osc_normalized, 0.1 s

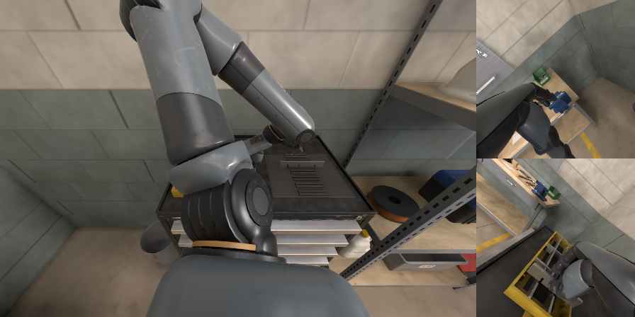R 66 -481 66, 11 -1 -99, 98 15 11, 0, tips 16 40 123, 24 55 125, 6 54 124, -14 42 57. L 498 -42 337, 0 0 -100, -100 0 0, 96, tips 17 13 122, 29 -106 123, 6 -107 125, -18 -107 121. Head -85 39. Camera 58 -86 437, 7 -77 -63, -100 -9 0

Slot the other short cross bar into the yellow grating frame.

[0.001, 0.000, -0.016, -0.007, 0.000, 0.000, 1.00, 0.000, 0.000, 0.000, 0.000, 0.000, 0.000, 0.000, 0.000, 0.000, 0.000, 0.000, 0.000, 0.000, 0.000, 0.000, 0.000, 0.000, 0.000, -1.00, 0.000, 0.000, 0.000, 0.000, 0.000, 0.000, 0.000, 0.000, 0.000, 0.000, 0.000, 0.000, 0.000, 0.000]
